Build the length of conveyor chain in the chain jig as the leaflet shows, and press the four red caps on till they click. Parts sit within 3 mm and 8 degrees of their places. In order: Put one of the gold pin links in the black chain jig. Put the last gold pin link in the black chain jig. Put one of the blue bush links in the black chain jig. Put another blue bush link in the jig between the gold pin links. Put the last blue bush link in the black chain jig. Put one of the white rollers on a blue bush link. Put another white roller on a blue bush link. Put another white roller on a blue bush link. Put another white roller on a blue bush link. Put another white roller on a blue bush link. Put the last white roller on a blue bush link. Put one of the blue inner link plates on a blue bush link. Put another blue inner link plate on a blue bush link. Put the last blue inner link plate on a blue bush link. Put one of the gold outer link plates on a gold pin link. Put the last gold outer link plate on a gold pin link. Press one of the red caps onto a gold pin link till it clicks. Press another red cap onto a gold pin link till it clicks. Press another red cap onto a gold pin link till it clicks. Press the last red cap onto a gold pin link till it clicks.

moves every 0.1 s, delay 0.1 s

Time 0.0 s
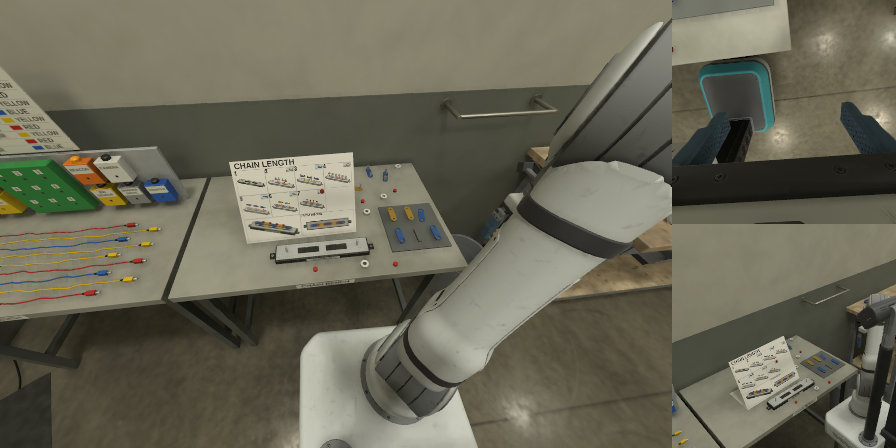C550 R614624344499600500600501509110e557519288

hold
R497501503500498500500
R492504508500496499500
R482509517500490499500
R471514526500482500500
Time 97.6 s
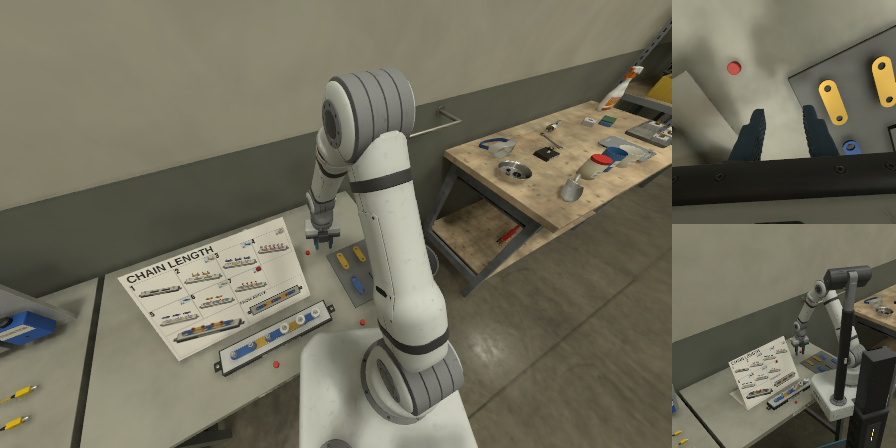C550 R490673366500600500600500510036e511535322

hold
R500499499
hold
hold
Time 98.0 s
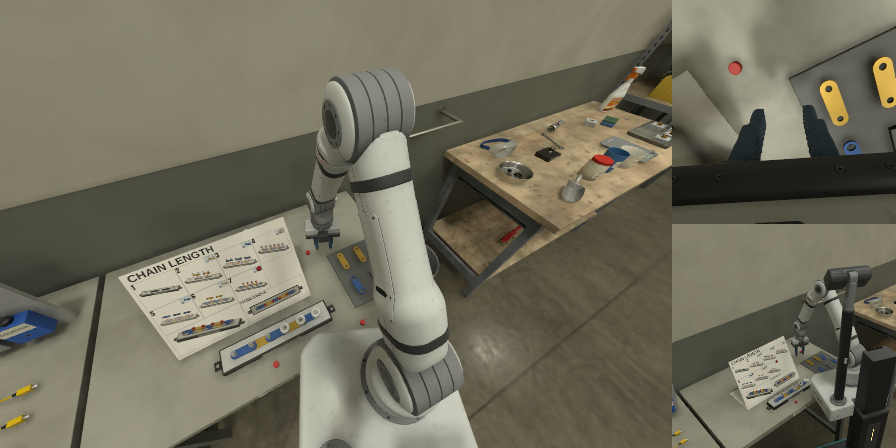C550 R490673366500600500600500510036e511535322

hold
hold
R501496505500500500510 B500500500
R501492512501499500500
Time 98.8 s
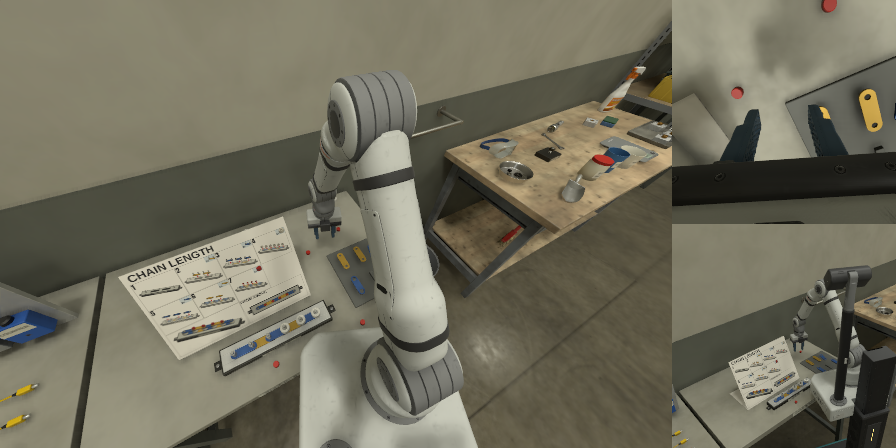C550 R491671382499600503599500516046e512538327

R507506563507492501500
R507507563507491502500
R506508563508490502500
R506508563508490502500
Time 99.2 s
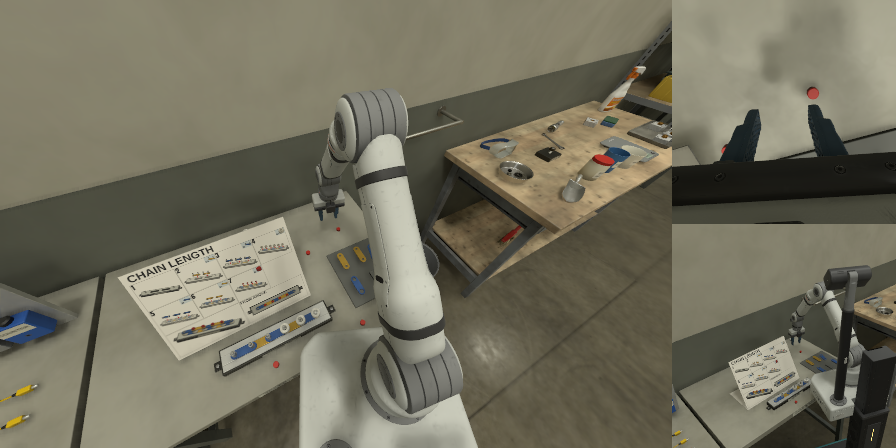C550 R494673408496599512596501528046e515548339

R506509563508490502500
R506510562507491502500
R506512559506492502500
R505513555506493502500
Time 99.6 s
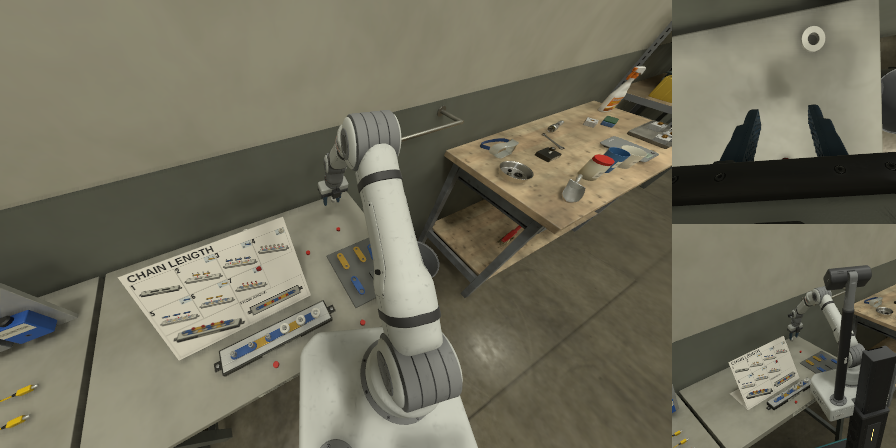C550 R496678433491598520592500540046e517562350

R505514545505495502500
R503514535503497502500
R502512521502498501500
R501509511
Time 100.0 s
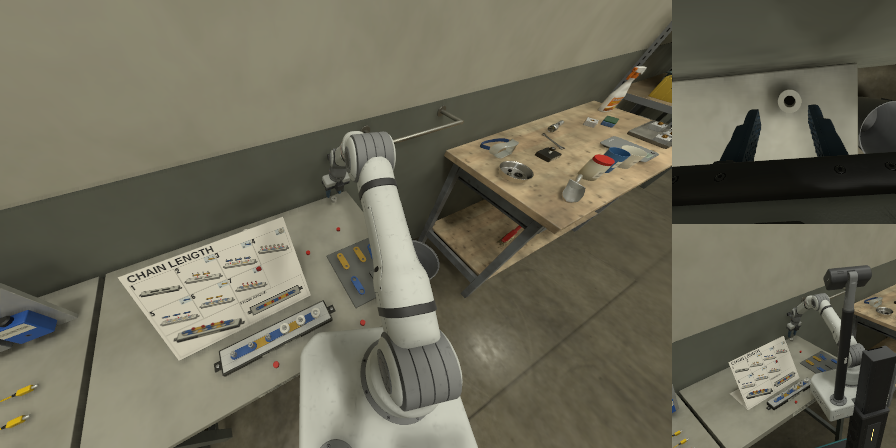C550 R498683448488597523589501545046e519576358

R500505504
hold
hold
hold
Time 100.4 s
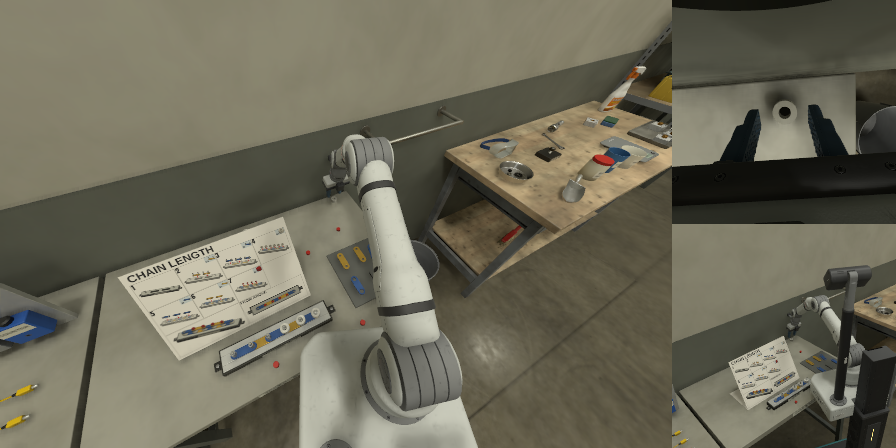C550 R498685449488596524589500545046e519577359

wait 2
R500505499
R501510499501500500490
R501517499
R501519500
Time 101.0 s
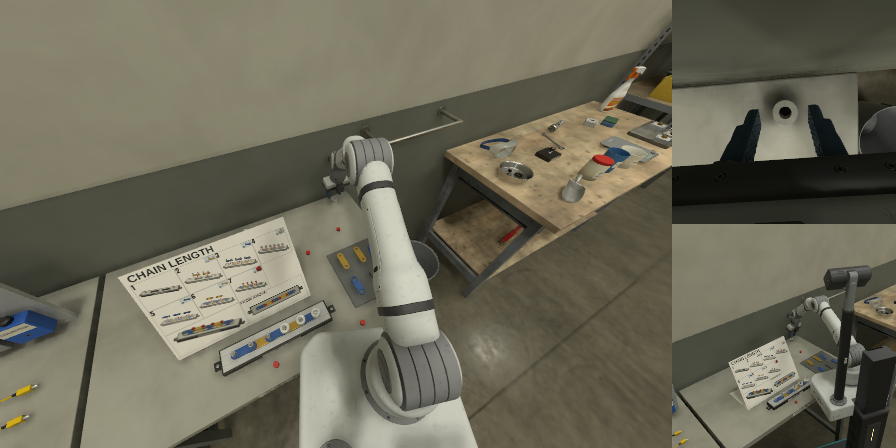C550 R498688449488596525589500545036e519579359

R500517500
R500511500
R500505500
R500501499
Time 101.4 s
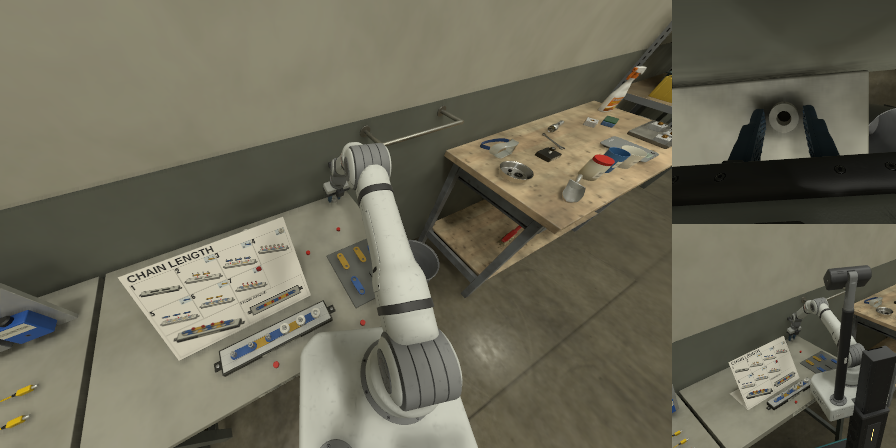C550 R498694449488596525589500545036e519582361

hold
R500499500500500500483
R500500500
hold
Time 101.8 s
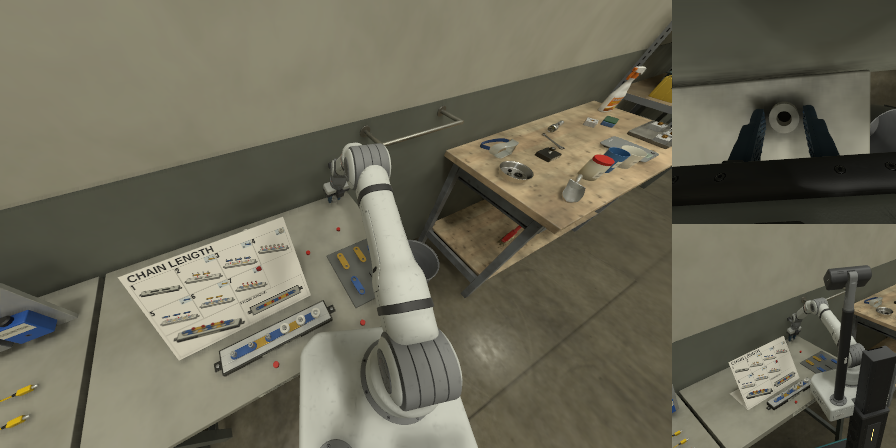C550 R498694449488596525589500545032e519582361

hold
hold
hold
hold
R500499500500500500504
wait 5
R500492499
R500482499
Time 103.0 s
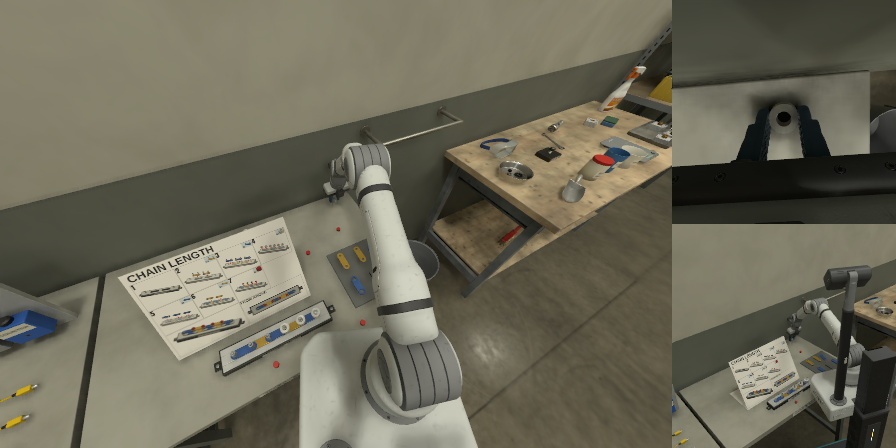C550 R498693448488596525589500545026e519582360

R500464500
R500449500
R500437500499500500500
R500434497
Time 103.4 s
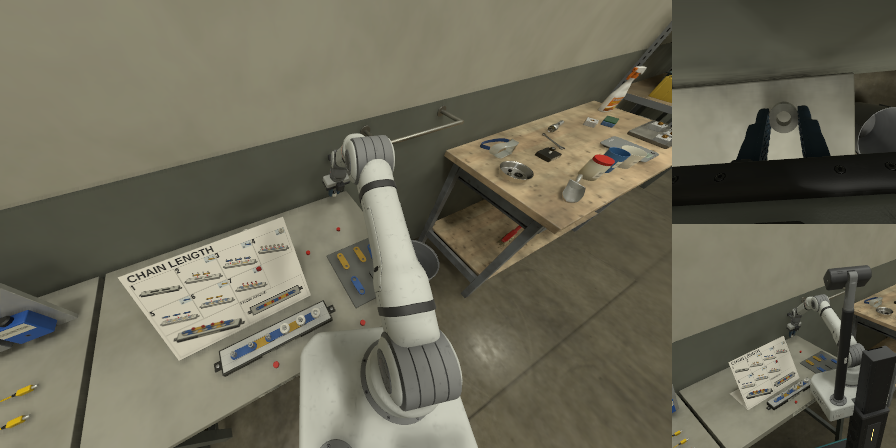C550 R498674449488596525589500545026e520570356

R498434493
R497436487
R494441478500499500500
R493449470
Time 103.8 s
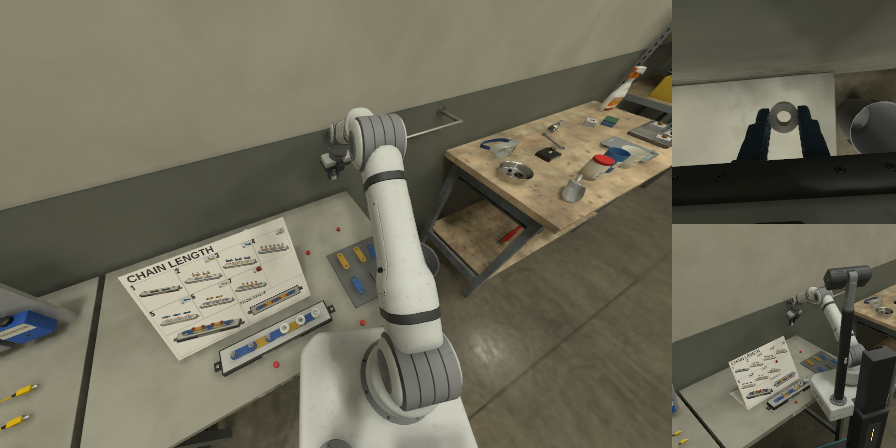C550 R497651445487596524589500545026e521555346

R490459459
R488469450
R485480441
R484489436
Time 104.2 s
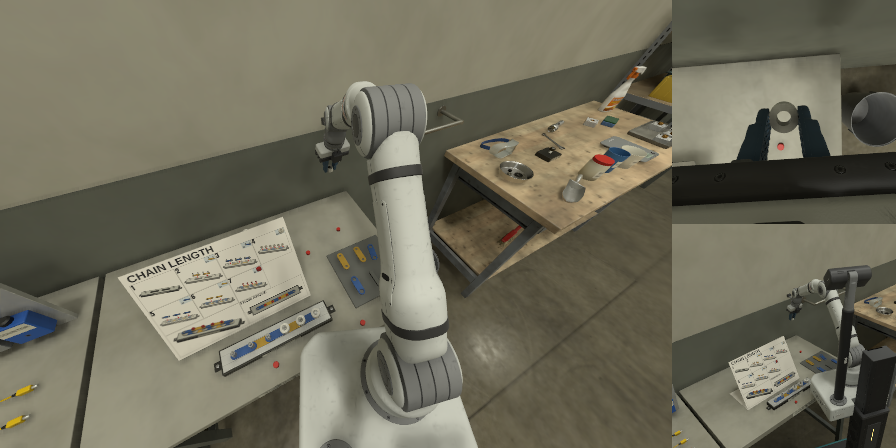C550 R493636427487596525589500546026e520538329

R484496434
R484500434
R484501434
R485501433
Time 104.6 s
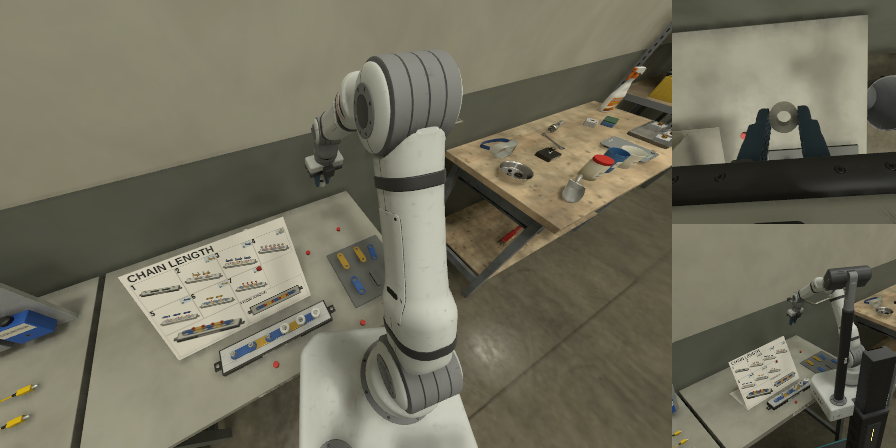C550 R486634397487596525589500546026e520526310

R486499433
R487497433
R487495434
R485494434
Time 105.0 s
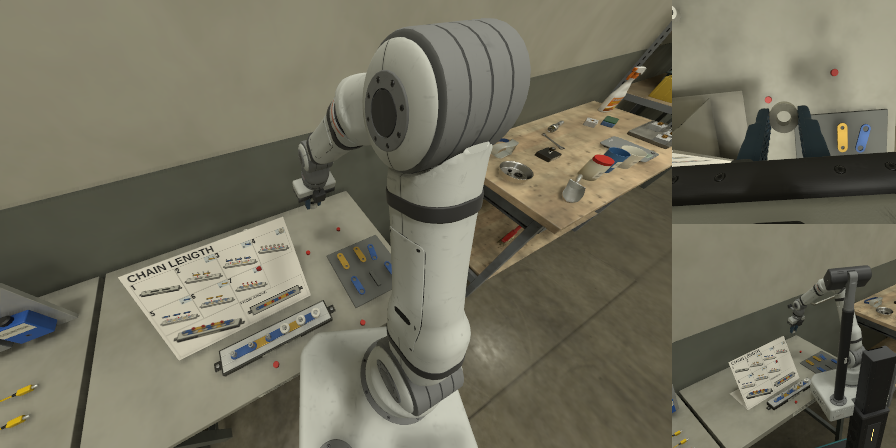C550 R481633370488596525589500546026e523519292

R481494435
R477495436
R475496437
R473497437499499501500
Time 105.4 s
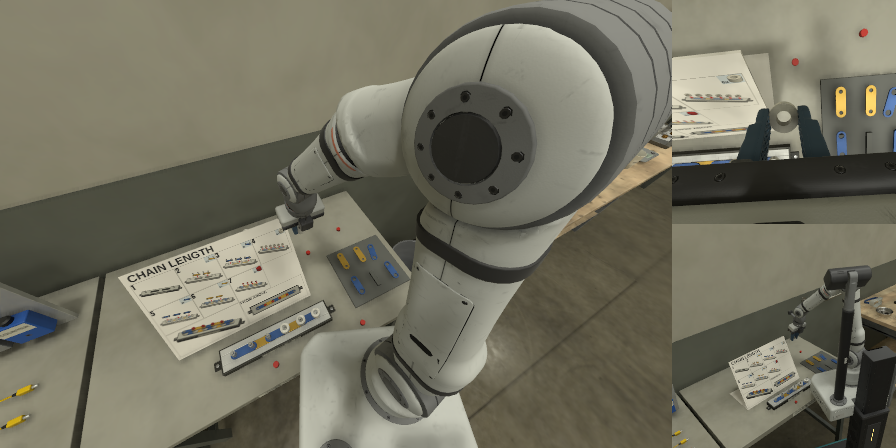C550 R474631347488596525589499546026e528516276

R472499437
R472501437
R472508438
R473516441
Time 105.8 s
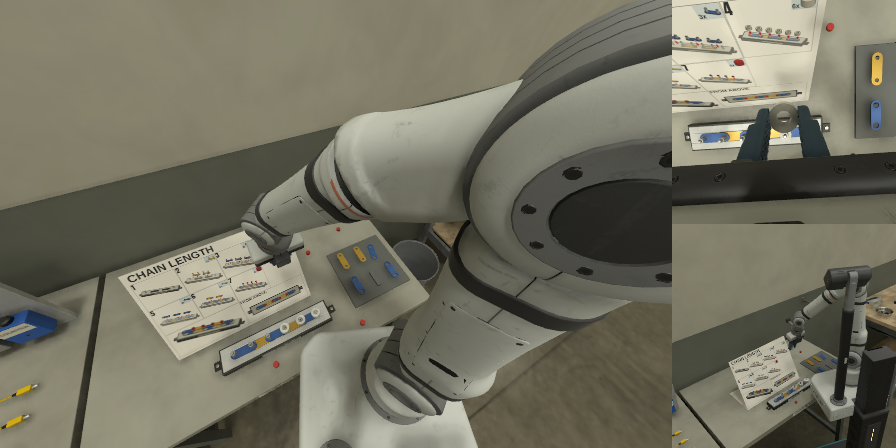C550 R462632318488596525589499546026e531515270

R476526448
R479536455
R483547465
R487555473
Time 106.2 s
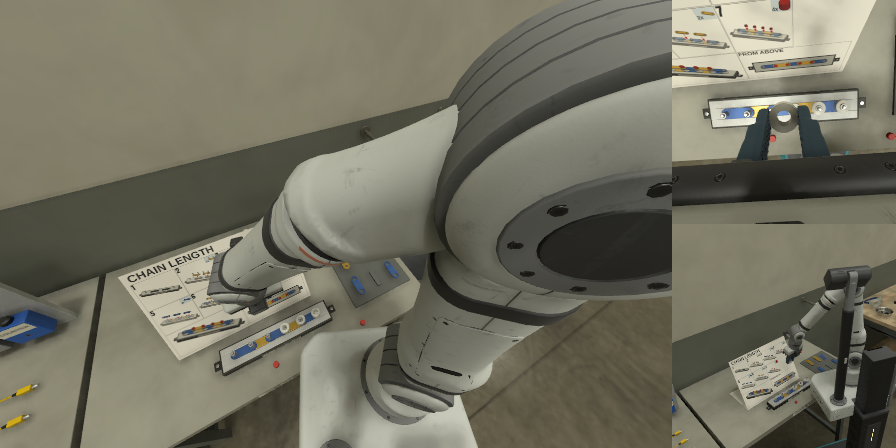C550 R454645300488596525589499546026e518517272

R491557483499501501500
R495555490
R498550495499500500500
R499544498
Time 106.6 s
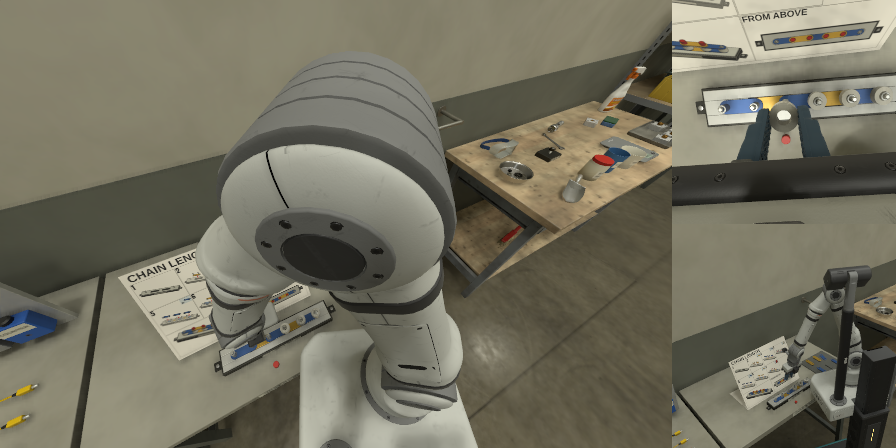C550 R452667295487596525589500546026e494525275

R500534499
R500523499
R500512499
hold
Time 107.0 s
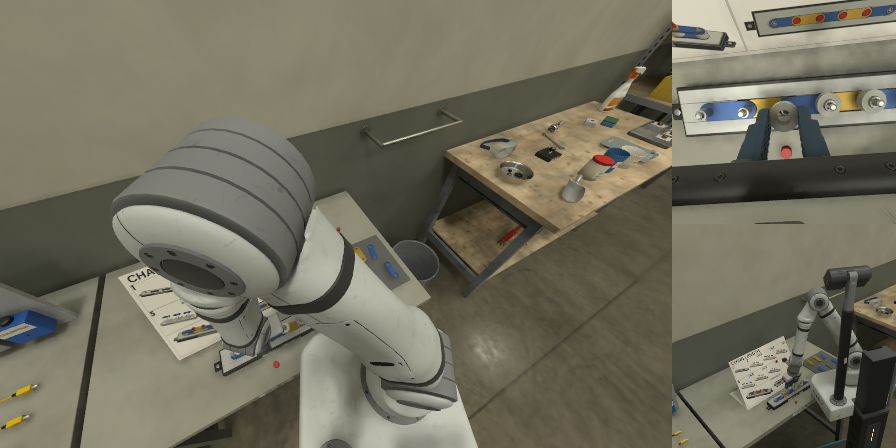C550 R452678295487596524589500546026e482531277

hold
hold
hold
R500500501
R501501502
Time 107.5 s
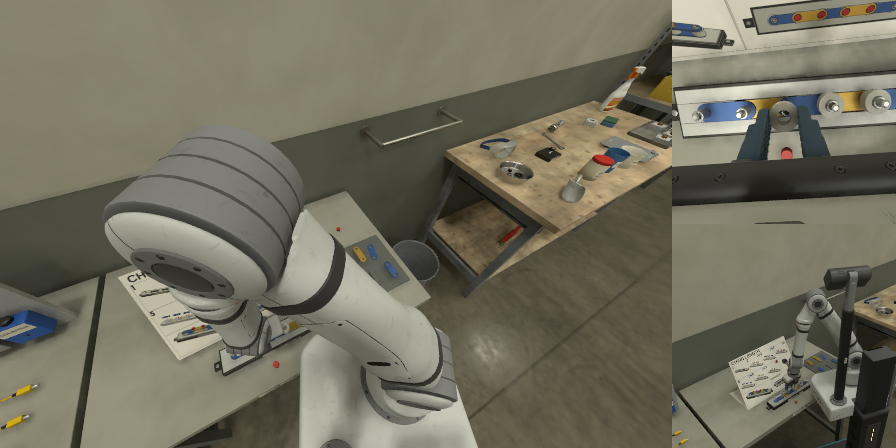C550 R452678295487596524589500546026e482532277

R502502503
R501504502
R500505501
R500506500
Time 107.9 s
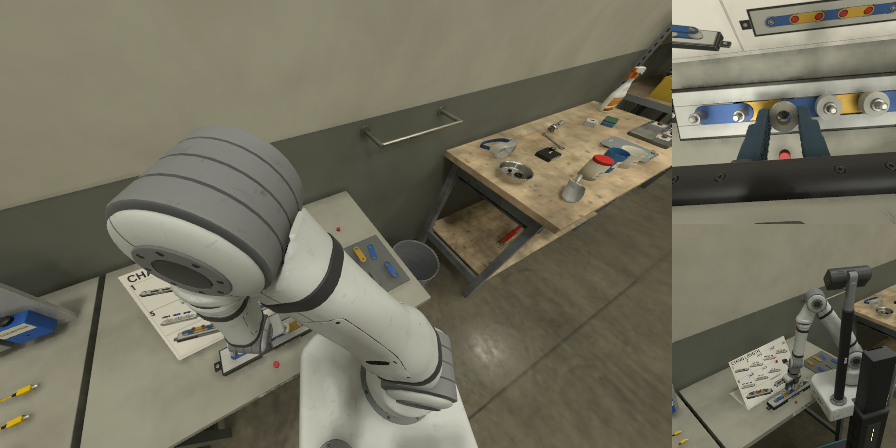C550 R452679295487596524589500546026e480533277

R500506500
R501506500
R500506500
R500506500
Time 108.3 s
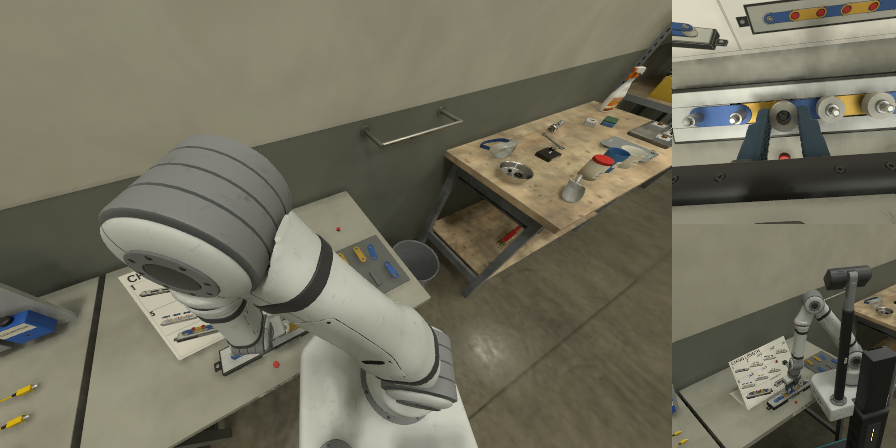C550 R452682296487596525589500546026e478535278

R500506500
R500506500
R500505500
R500505500
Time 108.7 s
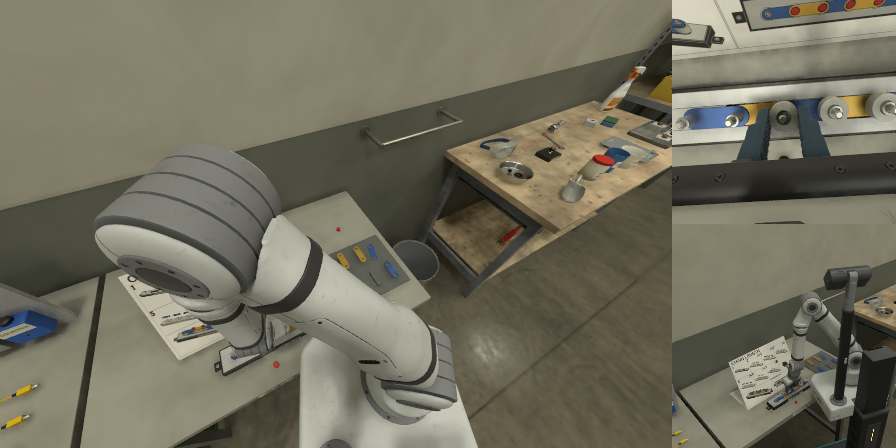C550 R452684296487596524589500546026e475537278

R500506500
R500506500
hold
R500501500499500500500
